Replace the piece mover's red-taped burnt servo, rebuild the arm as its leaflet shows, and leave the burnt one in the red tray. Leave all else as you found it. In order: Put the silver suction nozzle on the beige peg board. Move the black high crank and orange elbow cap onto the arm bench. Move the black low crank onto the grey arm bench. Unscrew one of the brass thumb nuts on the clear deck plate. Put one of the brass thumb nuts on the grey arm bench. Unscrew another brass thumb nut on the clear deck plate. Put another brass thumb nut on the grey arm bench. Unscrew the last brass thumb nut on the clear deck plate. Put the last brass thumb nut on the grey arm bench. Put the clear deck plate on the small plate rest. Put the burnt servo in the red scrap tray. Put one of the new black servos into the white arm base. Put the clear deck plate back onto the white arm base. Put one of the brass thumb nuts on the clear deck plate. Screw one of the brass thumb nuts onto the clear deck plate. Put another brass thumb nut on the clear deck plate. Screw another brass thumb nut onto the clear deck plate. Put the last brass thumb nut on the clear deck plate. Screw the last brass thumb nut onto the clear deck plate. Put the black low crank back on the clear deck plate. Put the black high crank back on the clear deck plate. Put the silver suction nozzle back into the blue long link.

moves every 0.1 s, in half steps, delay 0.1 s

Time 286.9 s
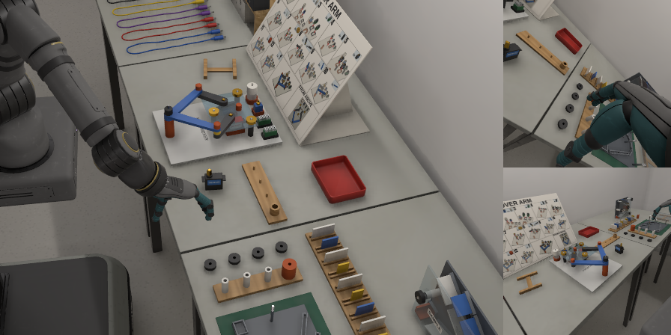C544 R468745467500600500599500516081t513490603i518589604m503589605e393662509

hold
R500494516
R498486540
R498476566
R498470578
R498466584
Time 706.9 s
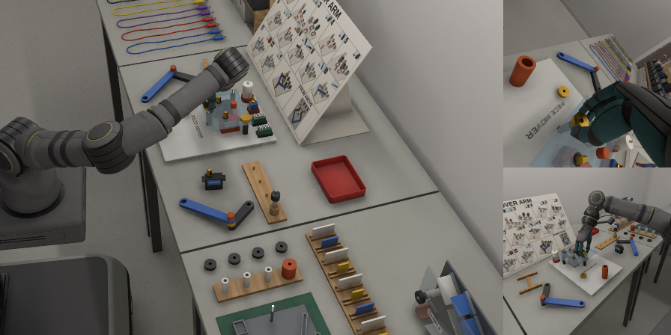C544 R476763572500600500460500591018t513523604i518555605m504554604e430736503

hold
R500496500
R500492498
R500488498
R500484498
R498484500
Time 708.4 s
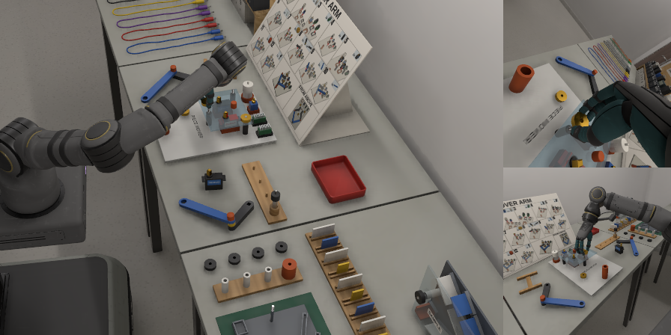C544 R475759572500600500460500592018t513523604i518555605m504554604e429735503

R450508476500536500500
R450514474500538500500t501515496i499487496m500496499
R460522480500530502500
R472530488
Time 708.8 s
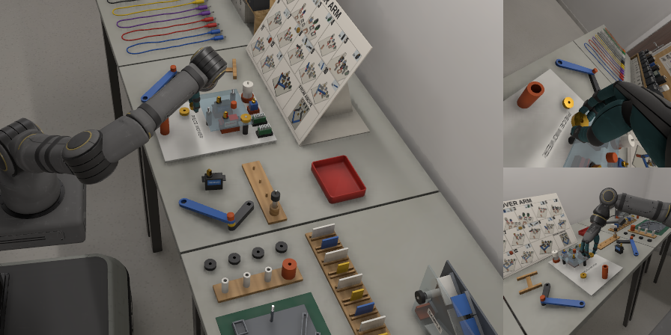C544 R467760568501600500476500597019t513523604i518555605m503554604e422733493

R482536494
R488538498
R492540498
R496540498
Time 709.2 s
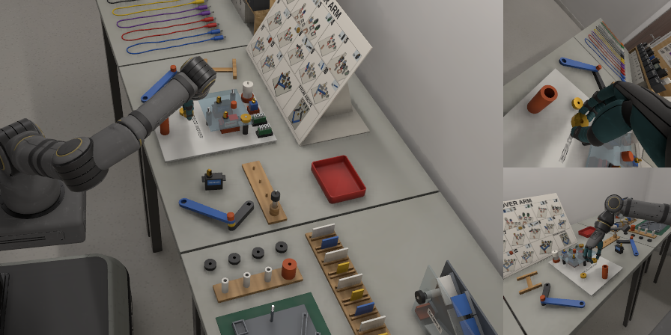C544 R464766567500600500481500598019t513523605i518554605m503553605e418733487

R500542498
R500542500e504520490
R500532500
hold
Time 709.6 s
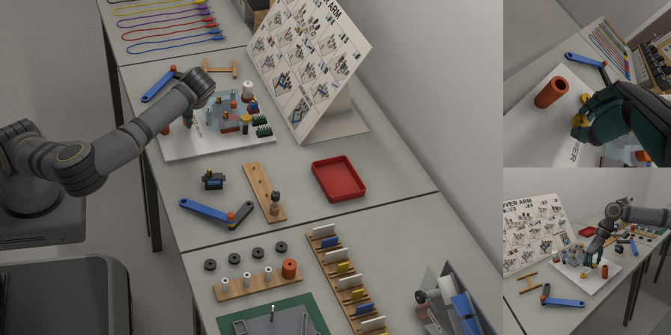C544 R464773567500600500481500598019t513523605i518554605m503553605e418736486

hold
hold
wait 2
R502502500
R502506500
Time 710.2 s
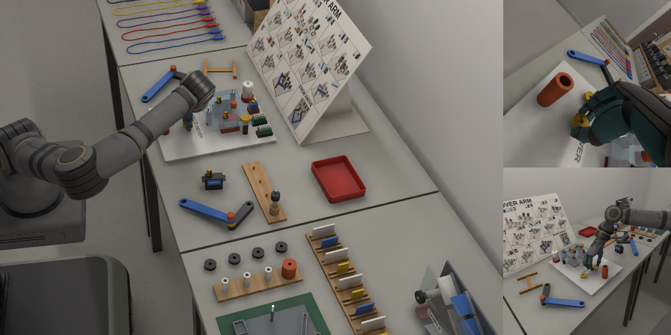C544 R464774567500600500481500598019t513523605i518554605m503553605e419736486

R502510498
R500512498
R500512498
R500512498
